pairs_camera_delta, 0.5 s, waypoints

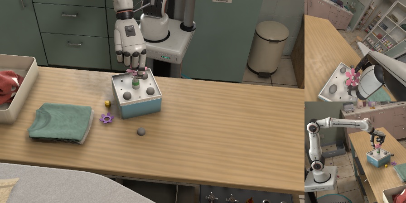R -59 -127 1388, -1 70 72, 26 69 -67, 34, tips 21 28 177, 21 103 178, 9 63 90, -14 58 81, -31 59 73. Camera 1087, 1 -70 -72

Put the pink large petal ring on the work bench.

position x=+59 y=-19 z=+26 rotation rx=+0.1 ry=-0.6 rz=-0.7 grip=-14 thumb thumb_x=+1 thumb_y=+10 thumb_z=-2 index index_x=+1 index_y=-10 index_z=-2 middle middle_x=+0 middle_y=+1 middle_z=-1 ring ring_x=-1 ring_y=+3 ring_z=-1 little little_x=+1 little_y=+0 little_z=+0
